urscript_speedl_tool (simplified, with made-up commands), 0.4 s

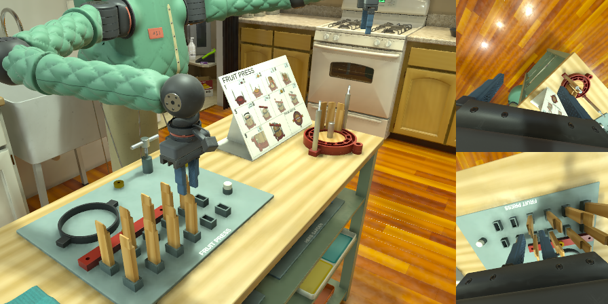R -89 454 733, 0 100 0, -59 0 -81, 28. L 552 252 1599, 0 100 0, -16 0 -99, 110. Base. Camera 615, 0 45 89, 100 0 0

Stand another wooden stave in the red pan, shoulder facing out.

right: speedl(in_tool([0.001, -0.001, 0.064, 0.01, -0.01, 0.00]), a=5)
right: rq_move(190)
left: speedl(in_tool([0.001, 0.000, 0.001, 0.00, 0.00, 0.00]), a=5)
left: rq_move(0)
set_base([0.000, 0.000, 0.000])
